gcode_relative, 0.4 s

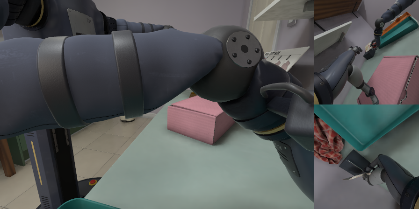R 715 -334 902, 100 8 0, 0 0 -100, 2, tips 14 40 123, 21 49 125, 4 66 125, -12 62 121, -29 69 111. L 553 7 944, 31 -42 -85, -33 79 -51, 96, tips 15 37 106, 21 -130 106, 4 -131 108, -12 -131 104, -30 -124 85. Base. Camera 496 -507 1011, -22 94 -27, 97 24 1

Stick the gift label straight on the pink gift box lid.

T1 G91 G1 X0.0 Y0.0 Z0.0 A0.0 B0.0 C0.0 S0.0
T2 G91 G1 X16.7 Y18.4 Z-6.2 A7.1 B4.5 C-4.8 S96.0
